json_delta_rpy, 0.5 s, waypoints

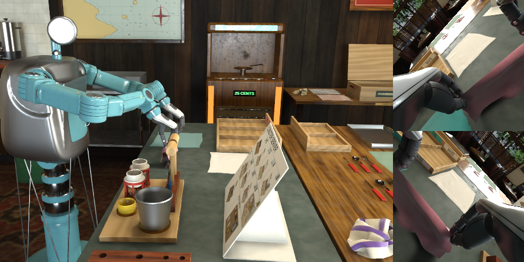R 552 -101 102, -3 -2 -100, 100 2 -3, 0, tips 12 37 124, 21 48 125, 4 52 125. L 562 93 99, -3 2 -100, -100 9 3, 0, tips 17 -43 124, 21 -59 124, 4 -52 126. Base. Camera 747 -1573 601, -5 96 -28, 100 5 1

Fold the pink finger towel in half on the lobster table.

{"right": {"position": {"x": 25.9, "y": 0.2, "z": -19.6}, "rotation": {"roll": 0.2, "pitch": 2.7, "yaw": 0.0}, "thumb": {"thumb_x": 4.7, "thumb_y": 15.4, "thumb_z": -4.9}, "index": {"index_x": -1.3, "index_y": -9.7, "index_z": -4.1}, "middle": {"middle_x": 0.4, "middle_y": -4.2, "middle_z": -2.2}}, "left": {"position": {"x": 26.3, "y": 0.0, "z": -18.6}, "rotation": {"roll": 0.3, "pitch": 2.7, "yaw": 0.0}, "thumb": {"thumb_x": 0.1, "thumb_y": -12.3, "thumb_z": -4.6}, "index": {"index_x": -0.5, "index_y": 4.6, "index_z": -1.1}, "middle": {"middle_x": 0.5, "middle_y": 6.5, "middle_z": -3.0}}}
